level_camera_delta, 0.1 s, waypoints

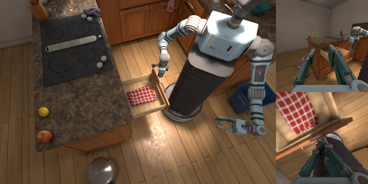R 189 1093 690, 0 100 -3, 18 3 98, 0. L 508 929 242, -97 0 22, 22 0 97, 39. Camera 1970, 0 90 44, 100 0 0

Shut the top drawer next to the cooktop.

R516507505496519501500 L500500501500500500500
